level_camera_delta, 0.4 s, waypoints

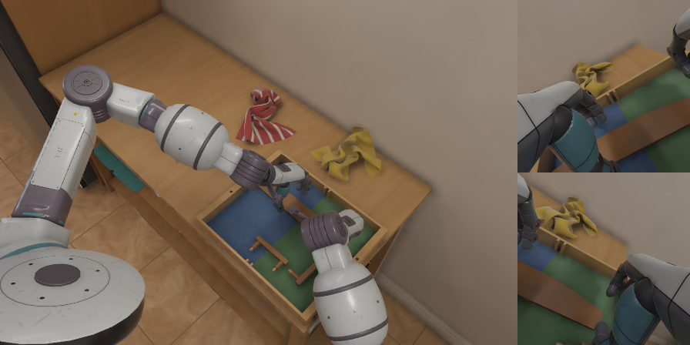R 214 1059 531, 0 100 0, 78 0 63, 29, tips 24 24 134, 25 92 135, 8 55 93. L 88 1064 678, 10 99 -5, -73 3 -68, 74, tips 22 -10 154, 30 -105 155, 6 -105 155. Base. Camera 1114, -1 81 59, 100 1 0

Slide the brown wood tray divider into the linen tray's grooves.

R500500500500501500500t500500501i500500500m500500499 L499522499501500501489t500491500i500507500m500505500
